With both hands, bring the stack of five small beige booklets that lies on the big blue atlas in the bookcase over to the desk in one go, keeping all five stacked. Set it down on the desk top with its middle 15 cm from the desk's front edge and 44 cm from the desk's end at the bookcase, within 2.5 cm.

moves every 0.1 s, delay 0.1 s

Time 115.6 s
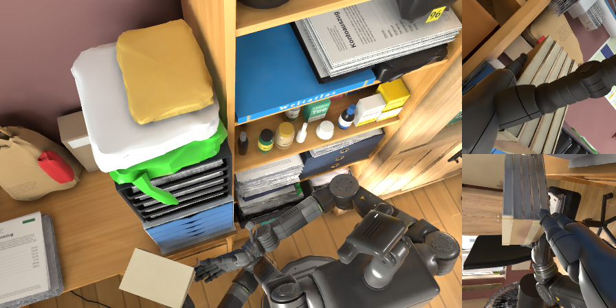C567 R487840282468468411411542516029t555604574i526644597m505653602r482645597l460623585e593835356 L445832275473412540559452435096t622499532i534352590m505342597r477352593l450377582e521875301

R507503502 L471513498e481498490
R513501504 L473515498501500500500e483499490
R519498506 L477514498502500499500e485499491
R523498507 L482513498e488500492
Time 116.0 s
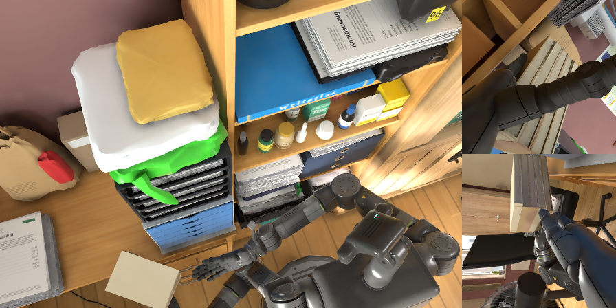C567 R490841283468468411411542517029t555604574i526644597m505653602r482645597l460623585e595836357 L434838274473413541559451435096t622499532i534352590m505342597r477352593l450377582e516875297

R524498507 L490510499e493500495
R522499507 L497507500501500501500e497500497
R518498505 L500504501500500499500e499500498
R513498503 L500502501498500497500e500500498
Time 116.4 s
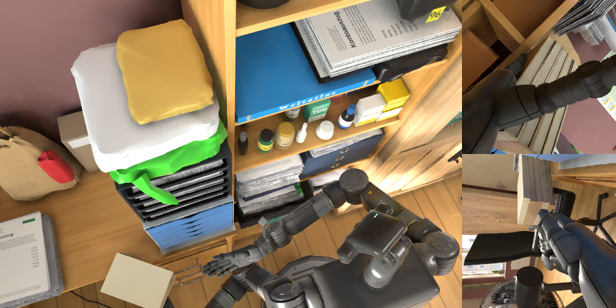C567 R499841287468469411411542517029t555604574i526644597m505653602r482645597l460623585e604839362 L430845274471414541558450436096t622499532i534352590m505343597r477352593l450377582e514876294

R508498501 L498503503495500492500e502502497
L496506504491500488500t500500498e503503494
L495509505488500485500t501499496e504505492
L495512505485500484500t500500498e503505490
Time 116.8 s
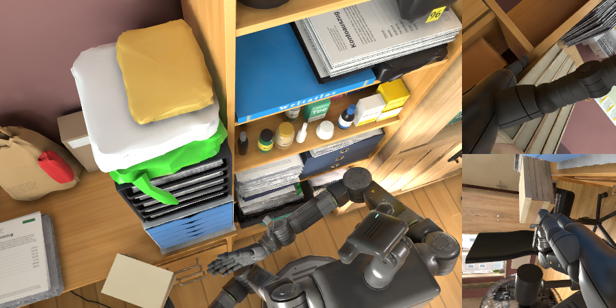C567 R501841287468468411411542517029t555604574i526644597m505653602r482645597l460623585e606839363 L428847275462421549551438440096t622499531i534355594m505344599r477352594l451378585e515877293

L494510506485500483500t500501501e502504490
R501499500 L493510507485500483500t498504503e499503490
L491509508486500484500t499503505
L489510510486500484500t499501506
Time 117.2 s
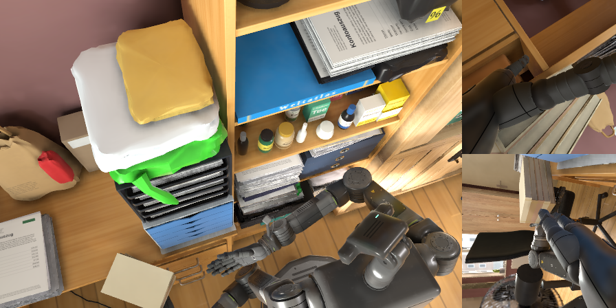C567 R500841287468468411411542517029t555604574i526644597m505653602r482645597l460623585e606839363 L424854278445445563533416456096t621501532i534355594m505344599r477352594l451378585e516879289

L485509513486500484500t501496498
L483509515486500484500t501495498e487498493
L481509517487500484500t501495498
L480509517487500485500t501496497e485498488
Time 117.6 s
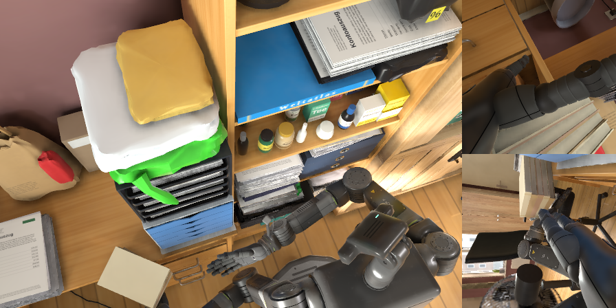C567 R500841287468468411411542517029t555604574i526644597m505653602r482645597l460623585e606839363 L417860284436470571514405472096t622497532i534355594m505344599r477352594l451378585e512878285

L480509518488500486500t501498496e487500480
L481509517489500487500t500501494e487500477
L483508516490500488500t499503493e485498477
L485507514491499490500t499503493e485497478
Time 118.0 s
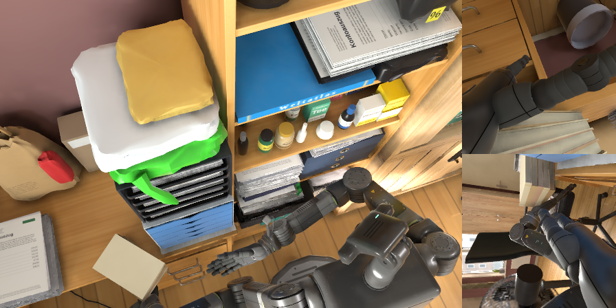C567 R500841287468468411411542517029t555604574i526644597m505653602r482645597l460623585e606839363 L410864290433490574499401485096t623495527i534355594m505344599r477352594l451378585e508878279

L488504511493499492500t499502493e487496482
L492503508495499494500e489496487
L495501504t499502503
Lt499503512
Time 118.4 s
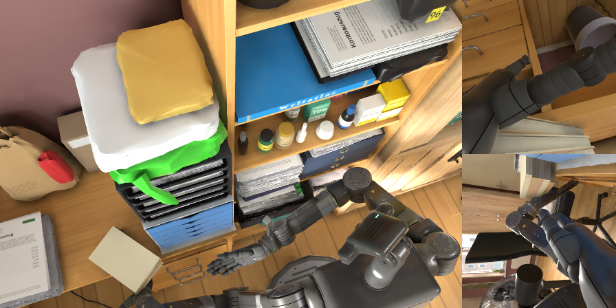C567 R500841287468468411411542517029t555604574i526644597m505653602r482645597l460623585e606839363 L406867293433503574489401494096t621498520i534355594m505344599r477352594l451378585e503877272

L500498501t498505520
Lt498506517
Lt499504510
Lt501498498
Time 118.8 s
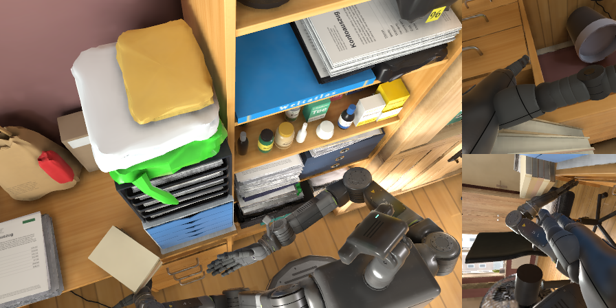C567 R500841287468468411411542517029t555604574i526644597m505653602r482645597l460623585e606839363 L406867294433503574489401494096t620504541i534355594m505344599r477352594l451378585e503877271

Lt501496497
Lt501494498
Lt501496497
Lt501498496
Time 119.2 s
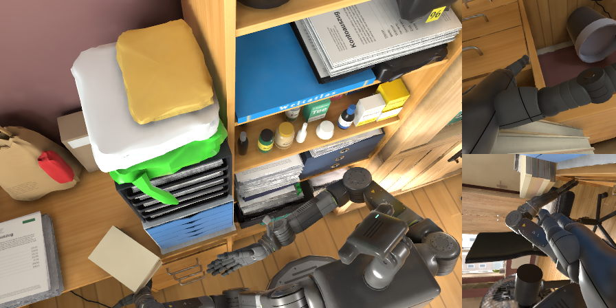C567 R500841287468468411411542517029t555604574i526644597m505653602r482645597l460623585e606839363 L406867294433503574489401494096t621499537i534355594m505344599r477352594l451378585e503877271

Lt501500495
Lt500502494
Lt499503493
L504496498t499503493e500501495
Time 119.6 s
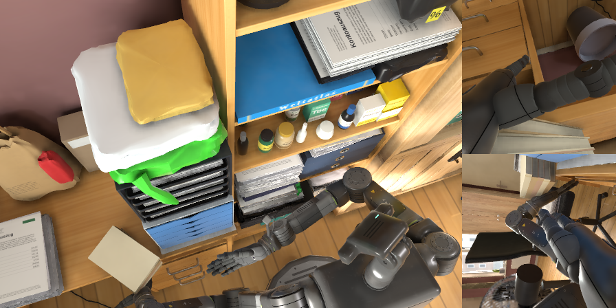C567 R500841287468468411411542517029t555604574i526644597m505653602r482645597l460623585e606839363 L406867293433503574489401494096t622500530i534355594m505344599r477352594l451378585e503877271

L510492493501500499500t499502494e503503485
R501499500 L517483487502500498500t500499495e504503473
L523472482504499496500t500499502e503501462
L526461481506499495500t501499505e500497454
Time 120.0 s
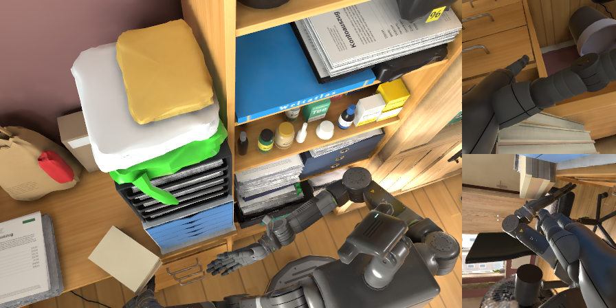C567 R500841287468468411411542517029t555604574i526644597m505653602r482645597l460623585e606839363 L410863290432503574487401492096t621500524i534355594m505344599r477352594l451378585e504878266

L526455483508499495500t501499507e496492452
L524454485508499495500e493488452
L521454487508499495500e492484453
L518458489507499496500e492482457
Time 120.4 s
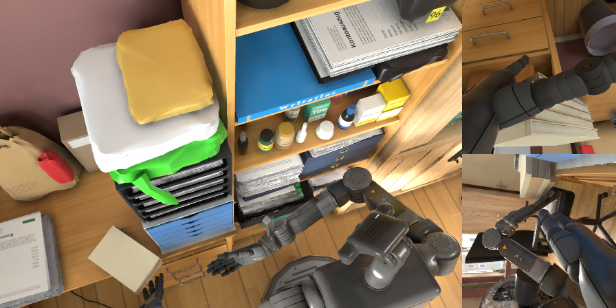C567 R500841287468468411411542517029t555604574i526644597m505653602r482645597l460623585e606839363 L421844283430501572479404481096t622499531i534355594m505344599r477352594l451378585e502874243

L515465491506499497500e493484466
L508477497504500498500e494488479
L498487505
L490495511
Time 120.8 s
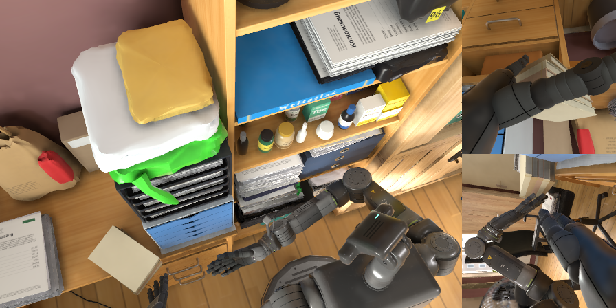C567 R500841287468468410411542517029t555604574i526644597m505653602r482645597l460623585e606839363 L424834282430499571476406475096t622499531i534355594m505344599r477352594l451378585e499868233

L486499515501500500500
L482499518
L478498523
L474498527
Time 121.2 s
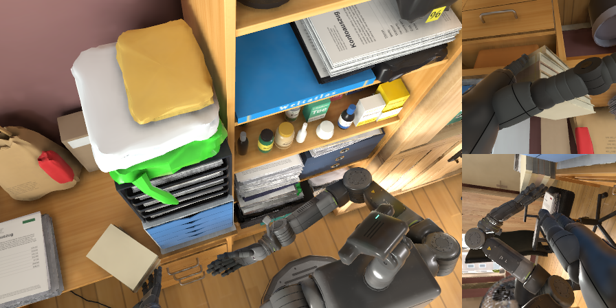C567 R501841287468468410411542517029t555604574i526644597m505653602r482645597l460623585e606839363 L418834287430500571475407475096t622499531i534353592m506342597r477352594l451378585e496867235

L473498529m500502503
L473498528
L473498528
L475498526
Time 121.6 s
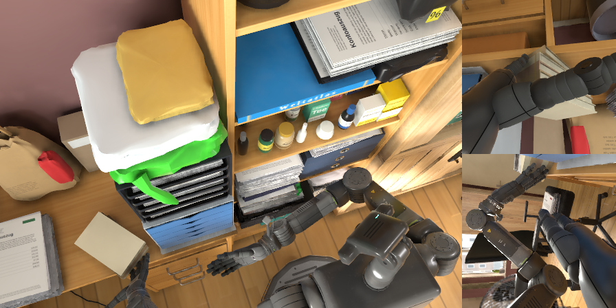C567 R500841287468468411411542517029t555604574i526644597m505653602r482645597l460623585e606839363 L407834298430500572475407475096t622499531i534353592m506343597r477352594l451378585e488862238

L477498524e484491514
L481498520
L484498516
L490498511
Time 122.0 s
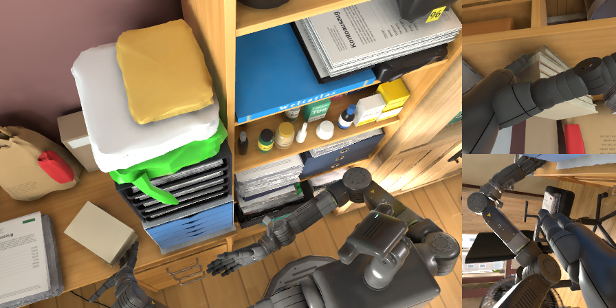C567 R500841287468468411411542517029t555604574i526644597m505653602r482645597l460623585e606839363 L398834307430500572475407475096t622499531i535353592m506343598r477352594l451378585e481857243

R501499500 L494498507
L497498504
hold
hold
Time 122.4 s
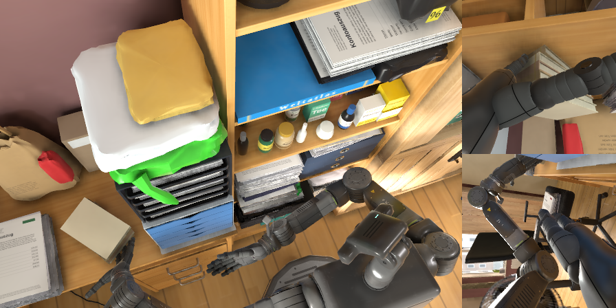C567 R500841287468468411411542517029t555604574i526644597m505653602r482645597l460623585e606839363 L395834310430500572475406475096t622499531i535353592m506343598r477352594l451378585e479855245

hold
Le502504507
Le503509518
Le503511526
Le503511530
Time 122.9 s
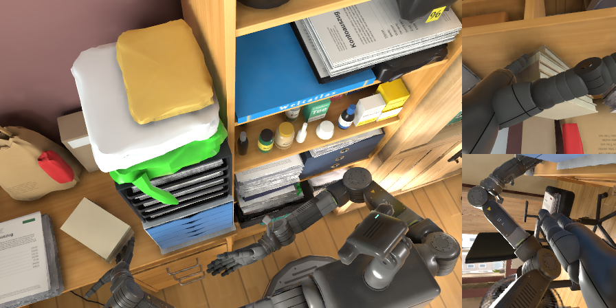C567 R500841287468468411411542517029t555604574i526644597m505653602r482645597l460623585e606839363 L395834310430500572475406475096t622499531i535353592m506343598r477352594l451378585e479856247

Le503509530
Le503507523
hold
hold
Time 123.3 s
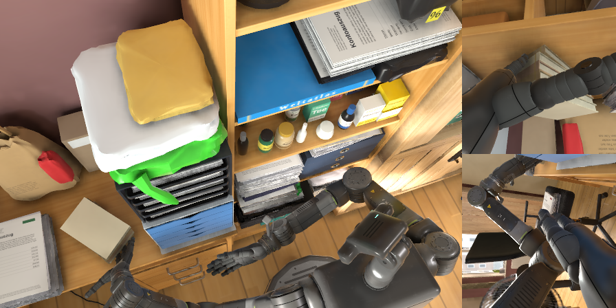C567 R500841287468468411411542517029t555604574i526644597m505653602r482645597l460623585e606839363 L395834310430500572475406475096t622499531i535353592m506343598r477352594l451378585e480860258

hold
L505497495
L510494490
L516487483
L520480478
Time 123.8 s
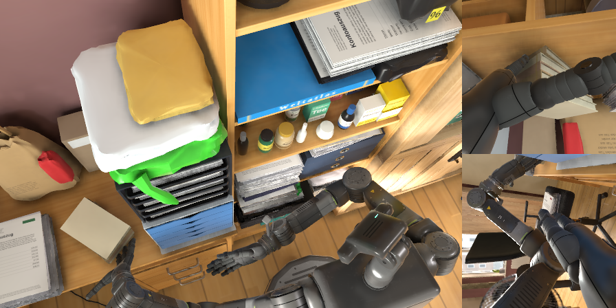C567 R500841287468468411411542517029t555604574i526644597m505653602r482645597l460623585e606839363 L397833308430499571476406475096t622499531i534354594m506344599r477352594l451378585e480860258

L520471477
L517468481
L512471487e491487485
L508480492e493489486
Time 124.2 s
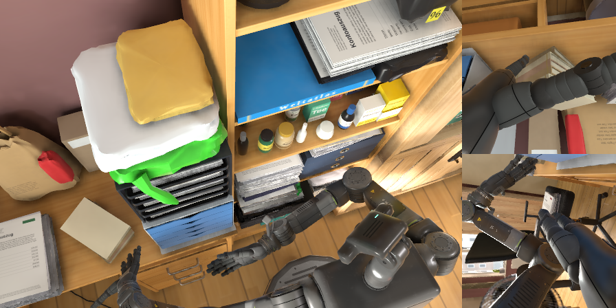C567 R500841287468468411411542516029t555604574i526643597m505653602r482645597l460623585e606839363 L404822299430498571476407474096t622499531i534355594m506344600r477352594l451378585e478857252

L504489496
L502495498
hold
hold
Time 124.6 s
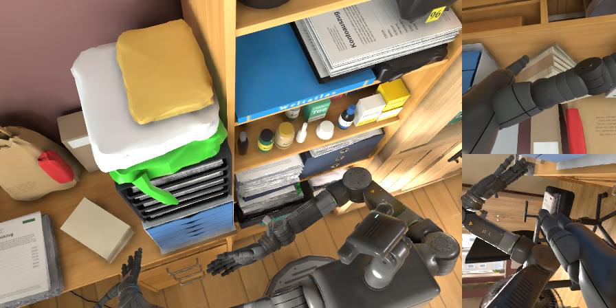C567 R500841287468468411411542517029t555604574i526644597m505653602r482645597l460623585e606839363 L406818298430499571476406474096t622499531i534355594m506344600r477352594l451378585e478856250

hold
hold
L501499501
L500500502
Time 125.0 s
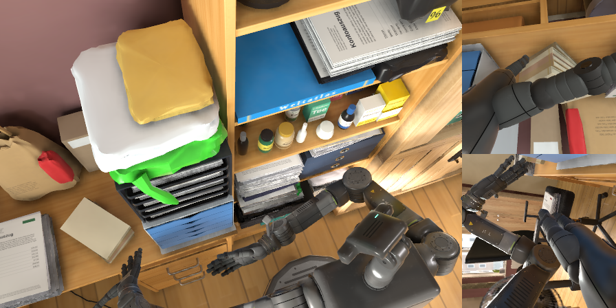C567 R500841287468468411411542517029t555604574i526644597m505653602r482645597l460623585e606839363 L405818298430498571476406474096t622499531i534355594m506344600r477352594l451378585e478856250

hold
L501499500
hold
hold
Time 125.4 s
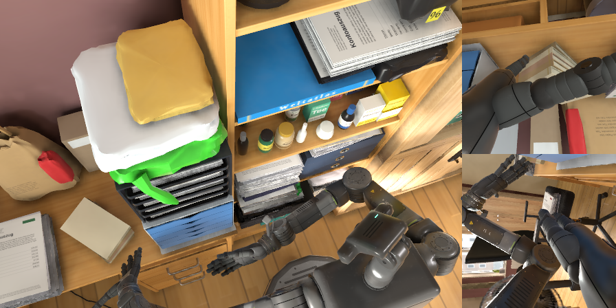C567 R500841287468468411411542517029t555604574i526644597m505653602r482645597l460623585e606839363 L405819298430498571476406474096t622499531i534355594m506344600r477352594l451378585e478856251

hold
hold
hold
hold
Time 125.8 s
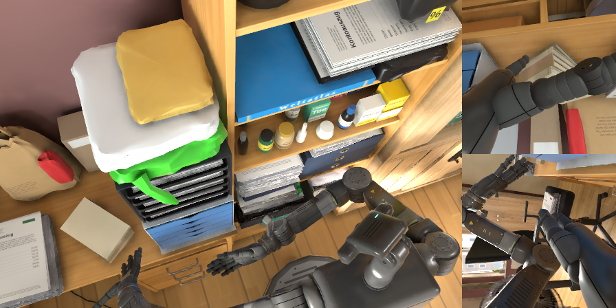C567 R500841287468468411411542517029t555604574i526644597m505653602r482645597l460623585e606839363 L405819298430498571476406474096t622499531i534355594m506344600r477352594l451378585e478856251

hold
hold
hold
hold
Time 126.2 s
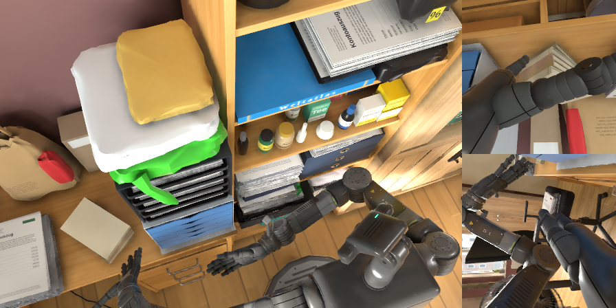C567 R500841287468468411411542517029t555604574i526644597m505653602r482645597l460623585e606839363 L405819298430498571476406474096t622499531i534355594m506344600r477352594l451378585e478856251

done
